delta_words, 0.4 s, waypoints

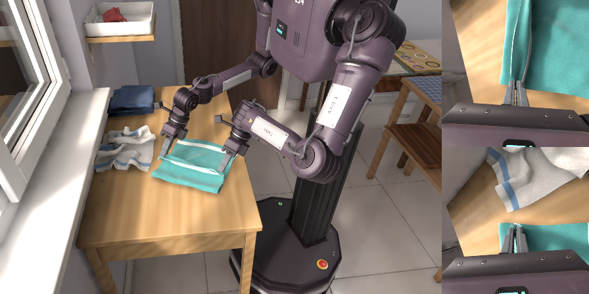R -196 754 885, -40 87 -28, 25 40 88, 5. L 7 753 806, -43 86 -26, 29 40 87, 3. Base. Camera 1577, 0 64 77, 100 0 0

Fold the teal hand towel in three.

R right 2 down 30 away 10 tipnear 1 cw 2 open 2 L right 4 down 30 away 10 tipaway 0 close 3 B500500500
